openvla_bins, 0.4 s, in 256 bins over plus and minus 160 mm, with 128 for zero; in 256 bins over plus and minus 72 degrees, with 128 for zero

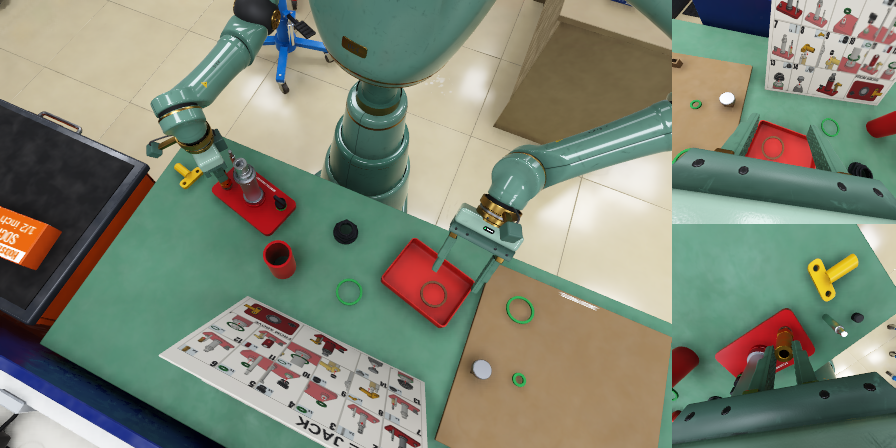R -267 -119 864, 6 38 92, -51 -78 35, 23. L 220 93 690, -38 84 39, -86 -48 18, 67. Base. Camera 853, 1 -37 -93

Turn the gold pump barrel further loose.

128 128 129 126 110 87 0 128 128 128 128 128 128 155 128 128 128
